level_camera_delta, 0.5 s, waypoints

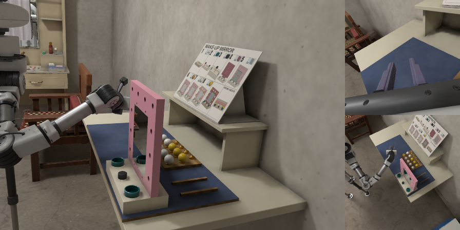R -177 337 1208, 16 41 90, 98 0 -17, 31. Base. Camera 501, 2 28 96, 100 -7 0

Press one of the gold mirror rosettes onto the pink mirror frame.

R500500500 B507558500
